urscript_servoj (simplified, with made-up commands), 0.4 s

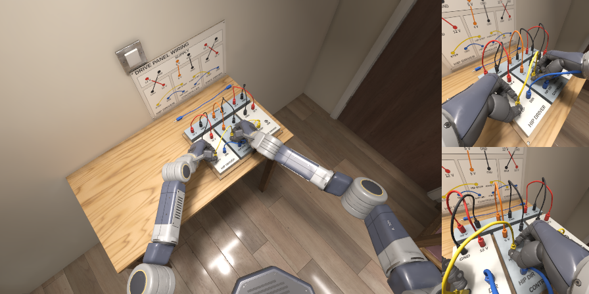R joints 11 64 -72 46 34 -39 82, 746 -39 60, 26 51 -82, 91 -42 3, 0, tips 17 40 123, 16 60 126, 7 45 63, -10 43 56, -22 42 51. L joints 23 64 -69 51 79 -45 19, 683 57 78, -8 -56 -82, -99 12 2, 0, tips 15 -36 124, 16 -57 125, 7 -44 68, -9 -40 60, -20 -39 54. Torso joints 553. Base. Camera 272 141 957, 44 -12 -89, -32 -95 -3
right: servoj([0.1998, 1.1253, -1.2611, 0.8042, 0.5878, -0.6720, 1.4356])
right: rq_move(255)
right: set_thumb([0.017, 0.040, 0.123])
right: set_index([0.016, 0.060, 0.126])
right: set_middle([0.007, 0.045, 0.063])
right: set_ring([-0.010, 0.043, 0.056])
right: set_little([-0.022, 0.042, 0.051])
left: servoj([0.4027, 1.1240, -1.1967, 0.8879, 1.3853, -0.7904, 0.3311])
left: rq_move(255)
left: set_thumb([0.015, -0.036, 0.124])
left: set_index([0.016, -0.057, 0.125])
left: set_middle([0.007, -0.044, 0.068])
left: set_ring([-0.009, -0.040, 0.060])
left: set_little([-0.020, -0.039, 0.054])
set_torso([0.553])
set_base([0.000, 0.000, 0.0000])

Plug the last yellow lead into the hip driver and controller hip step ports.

right: servoj([0.1859, 1.1147, -1.2643, 0.7666, 0.6033, -0.6623, 1.4215])
right: set_thumb([0.021, 0.077, 0.101])
right: set_index([0.025, 0.016, 0.098])
right: set_middle([0.006, 0.045, 0.063])
left: servoj([0.3941, 1.1261, -1.1914, 0.8701, 1.3936, -0.7910, 0.3177])
left: set_thumb([0.016, -0.051, 0.118])
left: set_index([0.019, -0.041, 0.119])
left: set_middle([0.007, -0.044, 0.064])
left: set_ring([-0.010, -0.041, 0.057])
left: set_little([-0.020, -0.040, 0.052])
set_base([0.000, 0.000, -0.0002])
